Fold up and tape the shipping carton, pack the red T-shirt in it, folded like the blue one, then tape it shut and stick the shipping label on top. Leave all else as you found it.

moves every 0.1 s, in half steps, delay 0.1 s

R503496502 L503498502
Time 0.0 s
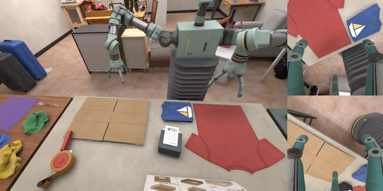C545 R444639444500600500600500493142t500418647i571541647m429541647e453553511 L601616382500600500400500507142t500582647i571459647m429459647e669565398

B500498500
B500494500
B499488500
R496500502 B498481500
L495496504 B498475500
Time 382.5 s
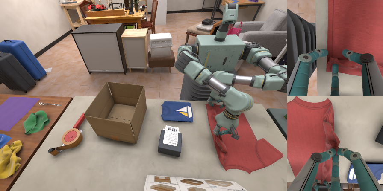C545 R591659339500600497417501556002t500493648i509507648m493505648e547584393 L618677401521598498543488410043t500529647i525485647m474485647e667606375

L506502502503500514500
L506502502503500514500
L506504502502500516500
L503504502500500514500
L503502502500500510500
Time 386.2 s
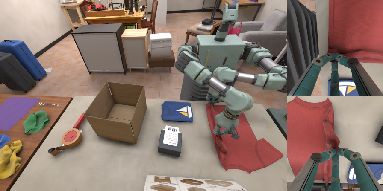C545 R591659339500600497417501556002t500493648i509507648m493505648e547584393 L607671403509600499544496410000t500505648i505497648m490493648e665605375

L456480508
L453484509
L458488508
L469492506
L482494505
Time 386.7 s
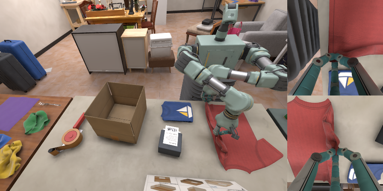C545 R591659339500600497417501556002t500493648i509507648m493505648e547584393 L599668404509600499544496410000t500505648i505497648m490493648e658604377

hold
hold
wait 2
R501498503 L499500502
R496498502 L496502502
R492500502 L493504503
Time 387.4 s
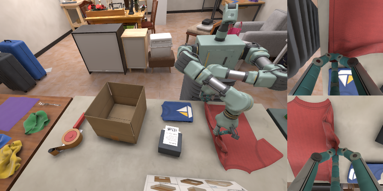C545 R591659339500600497417501556002t500493648i509507648m493505648e547584393 L597668404509600499544496410000t500505648i505497648m490493648e656603377

R484502502 L488506504499500497500
R480502501 L484512506
R474502499 L481516506499500497500
R470502499 L477518506499500497500
R466504496 L474520506498500496500
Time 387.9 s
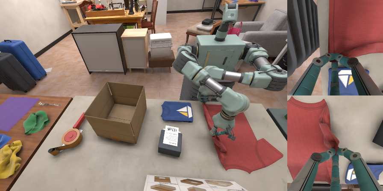C545 R586660338500600497417501556002t500493648i509507648m493505648e544585394 L594671405510599499544495410000t500505648i505497648m490493648e652605378

R467502495 L474520506499500494500
R468502493 L476520508499500494500
R473500494 L479518505499500494500
R479498495 L485514504499500494500
R489496498 L492508504499500497500
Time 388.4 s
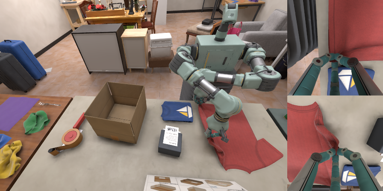C545 R579661336500600497417501556002t500493648i509507648m493505648e540586395 L588675406514599498543492410000t500505648i505497648m490493648e644607380

R499492497 L501500503501500503500
R512486496 L513490502500500510500
R525480495 L524484500501500513500
R538474494 L536478498502500516500
R544472496 L541478497502500516500
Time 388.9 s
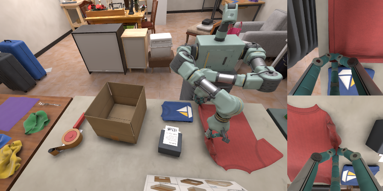C545 R581659335500600497417501556002t500493648i509507648m493506648e543585394 L590674406509600499544495410000t500505648i505497648m490493648e648608379

R548474497 L541478497502500516500
R548478497 L538482497503500514500
R548486497497500501500 L534488499503500514500
R546494497 L532494500503500514500
R544504499494498501500 L527500499502500516500
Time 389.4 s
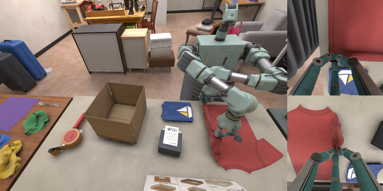C545 R590655334499600496417501556002t500493648i509507648m493505648e549584393 L597671405499600500544501410000t500505648i505497648m490493648e659608376

R544512499493498500500 L524502500502500516500
R544520499493500500500 L523506499502500516500
R544524499493500500500 L522508500502500516500
R544526499493500500500 L522508500502500516500
R544526499493500500500 L522508500502500516500
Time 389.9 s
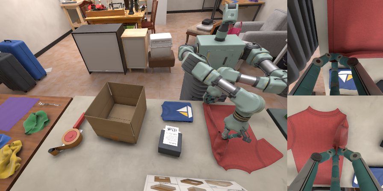C545 R600659333499600492417504555002t500493648i509507648m493505648e555586391 L602673404488599501543507410000t500505648i505497648m490493648e671613374

R542528499493500500500 L522510500502500516500
R540528498493500500500 L520510499502500516500
R537528499 L519510501503500514500
R536530498 L517510500501500513500
R534532499 L517512500501500513500
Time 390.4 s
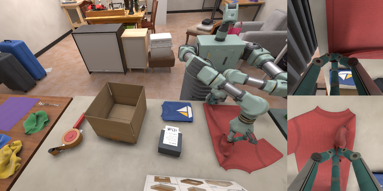C545 R609666332499599488417506555002t500493648i509507648m493505648e562591389 L606675404476597503542513410000t500505648i505497648m490493648e684620375

R533534498 L516514498501500513500
R530536499 L514516500502500511500
R526534498 L513516502500500510500
R522532500 L512514501500500510500
R519530501 L509512501500500510500
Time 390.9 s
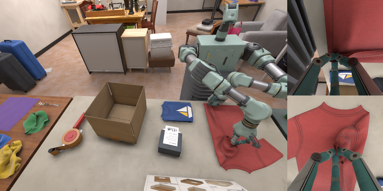C545 R616674331499599488417506555002t500493648i509507648m493505648e568597387 L609679404467595503541517410000t500505648i505497648m490493648e693627377

R516526501 L508510503
R513522502 L506508502501500506500
R509516501 L504506501499500504500
R508512503 L502506501499500504500
R505508503 L501504503501500503500
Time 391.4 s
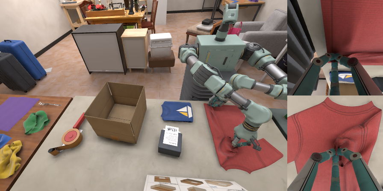C545 R619679331499599488417506555002t500493648i509507648m493505648e571600387 L610681403463593504540519410000t500505648i505497648m490493648e697630378

R503506502 L501502503
hold
hold
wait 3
R497496505
R495496504 L496498502
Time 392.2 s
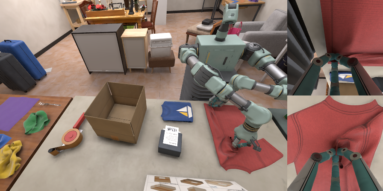C545 R619680331499599488416506555002t500493648i509507648m493505648e572602387 L611682403463593504540520411000t500505648i505497648m490493648e698631379

R495496504
hold
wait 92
Rt500530479i467479470m534479468 Lt500471479i466520468m535522469
Rt500516488i479486483m521486482 Lt500485488i479512481m523515481
Rt500495496i500498495m499499494 Lt500507497i503499495m502502494
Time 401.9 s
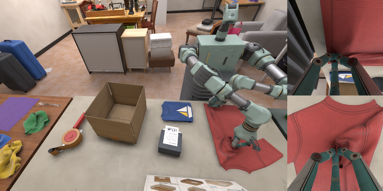C545 R619680331499599488417506555002t500493648i509507648m493505648e572601387 L610682403463593504540520411000t500505648i505497648m490493648e698631379

Rt500482498i513506499m486507498 Lt500518499i516491499m489495498
Rt500481500i515508500m484509500 Lt500520500i518489500m487493499
Rt500484501i514508502m485509502 L501498503t500516501i517489502m486493501
Rt500495501i506503501m494504501 Lt500506500i507496501m494497501
Ri501500500m499501500 Li501499500
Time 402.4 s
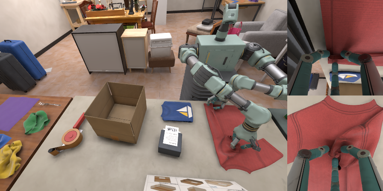C545 R619680331499599488417506555036t500473646i522513646m478513646e572601387 L610682403463593504540520411036t500526646i523487646m478487646e698631379

Rt500502500 Lt500498500m501501500
Lt500495499i494504498m506503498
R501496503i499500500 L502496501t500492497i490506496m510506496
R503494502 L504496501t500494498i492505497m508504497
R506494502 L506494502t500504502i504498502m496498502
R508494503 L506496502t500506502i507496503m493496503
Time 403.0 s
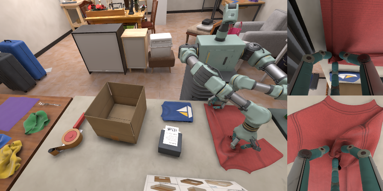C545 R619680331499599488417506555035t500474647i522513646m478513646e572601387 L611682403463593504540520411019t500519644i515492643m485492643e699631379

R511496502 L509496501
R513496502 L512496501
R518496502 L516494501
R524496500 L522494500
R532496500 L526496501
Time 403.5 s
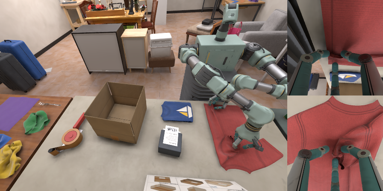C545 R622680330499599488417506555035t500474646i522513646m478513646e576602387 L614681403463593504540520411034t500525646i522488646m478488646e702630380

R536496500 L529498500
R538496501 L532498500
R532496500 L533498498
R526496501 L533496498
R514490505 L530490499500500493500
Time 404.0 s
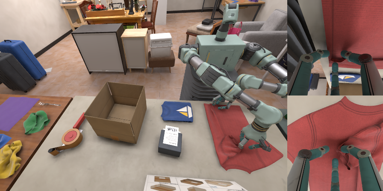C545 R630679330499599488417506555035t500474646i522513646m478513646e584604388 L621681403462593504540520411034t500525646i522488646m478488646e710630383

R506482509 L528482497497500486500
R500466517 L527470496496500481500
R500456524 L527462499497500479500
R500450532 L532458500497500479500
R499450533503504499500 L537458496497500479500
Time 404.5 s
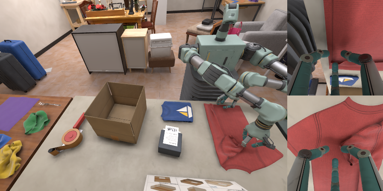C545 R632675332499599487417506555035t500474646i522513646m478513646e583600388 L627677402471596503542515410034t500525646i522488646m478488646e710623382

R496452534504508501500 L541458489497500483500
R492452536506514499500 L544458482499500487500
R485454540506516499500 L548458472499500487500
R480454544507518497500 L550460462499500487500
R472456549507518497500 L554460452498500489500
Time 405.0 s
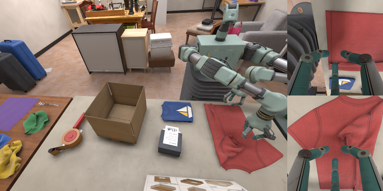C545 R631665338499599490420505560035t500474646i522513646m478513646e579591389 L636668399483598502543509410034t500525646i522488646m478488646e714612383

R465454551507518497500 L555460443500500490500
R460454555506518499500 L561460432500500490500
R456454557507518500500 L562460426498500489500
R453456558508516498500e448456520 L566460421498500489500
R452458557507514497500e445460521 L564460420498500489500e530458527
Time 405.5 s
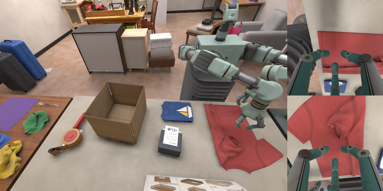C545 R623655350499600495430503571035t500474646i522513646m478513646e565579393 L651660384491600501544505410034t500525646i522488646m478488646e726602390

R451462554506514499500 L560464422498500492500
R455466552506512499500 L555466426498498492500
R460470545506512499500 L549472434498498492500
R466476540506510499500 L544476443
R470480533503508499500 L534480453499500494500
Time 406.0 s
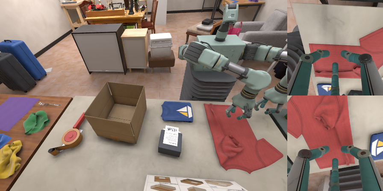C545 R615649360500600499437501577035t500474646i522513646m478513646e555573397 L663653369496600501544502410034t500525646i522488646m478488646e729596394

R476484528503506499500 L528484463
R482486519 L518486474498500496500
R488490514 L511490483
L505494493
hold
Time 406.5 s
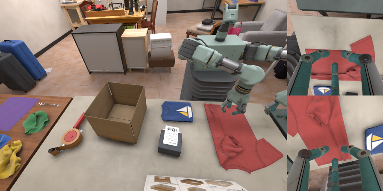C545 R610646365500600500440500580035t500474646i522513646m478513646e549570399 L669651361499600500544501410034t500525646i522488646m478488646e730594395

R498498503
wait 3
R501498506t500498500i502501500m498501500 L497496501500502500500t500502500i502499500m498499500
R507498507500498500500t500495500i504502500m496502500 L499496497t500505500i505497500m495497500
R517498511500494500500 L500498490500504500500
R525498517500490500500 L501498484501508498500i503498500
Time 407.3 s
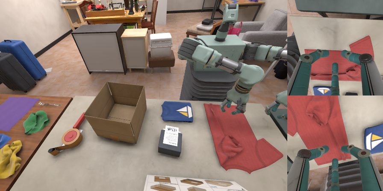C545 R610645365500600501440500580041t500471647i524514646m475514646e550570399 L669650360499600500544500410040t500528646i524486646m476486646e730594395

R536500525498486499500 L501500477501510498500
R546502529498484499500 L503502471501512498500
R555506533498480499500 L504504466500516500500
R563510536498476499500 L503508461498518499500
R565514539499474497500 L504512459499520497500
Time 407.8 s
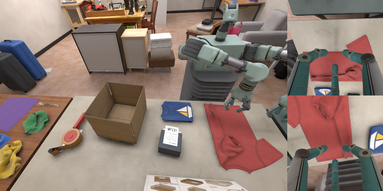C545 R620646371500600500431500572044t500469647i526515646m474515646e557570398 L670651354500600501535501406045t500530646i526485646m473485646e727593393

R564518541499472497500 L504516459499520497500
R562522540499472497500 L504520459501520498500
R561524539499472497500 L501522460501520498500
R561528539498474499500 L503524461501520498500
R558530539499472497500 L503526461499520497500
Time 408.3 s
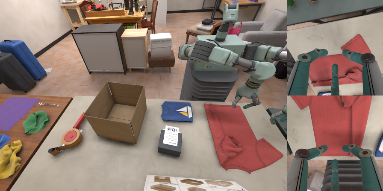C545 R633651379502600500418501557044t500469647i526515646m474515646e567573396 L671656344501600502521501402045t500530646i526485646m473485646e722595390

R556534538499472497500 L501528462499520497500
R553536536499472497500 L499530463499520497500
R554540534497472498500 L498532464501520498500
R551542535497474498500 L499534466501520498500
R550544534498474499500 L498536467500520500500
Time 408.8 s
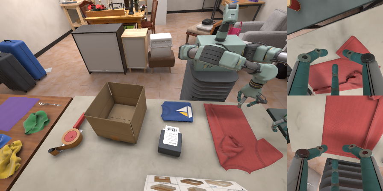C545 R646659386503600499408503538044t500469647i526515646m474515646e578578394 L672663336503600503506502400045t500530646i526485646m473485646e717598386

R548546533499474497500 L498538467498520499500
R546548532499474497500 L497542469499518497500
R543548529499474497500 L497544472499516497500
R537552528498478499500 L497546476501512498500
R532552524498482499500 L496544481500508500500
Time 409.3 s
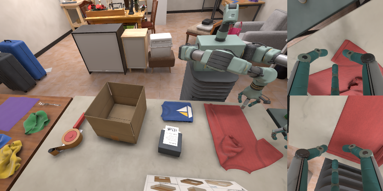C545 R655669392504600499402504522044t500469647i526515646m474515646e587584393 L672671329504600503494503400045t500530646i526485646m473485646e712602383

R525550520498488499500 L497540486500506500500
R519542515499492497500 L498532489
R512530511499494497500 L497524493498504499500
R506520509 L496514495
R501510506500498500500 L497506498
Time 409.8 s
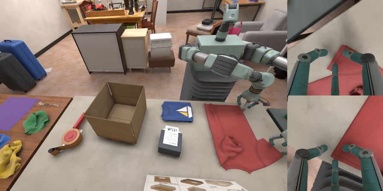C545 R661679396505600499401505512044t500469647i526515646m474515646e593591392 L672680325505600503489503401045t500530646i526485646m473485646e708608381

hold
hold
hold
R499498502 L499498504
R499502497 L499502512
R502508494 L499508516
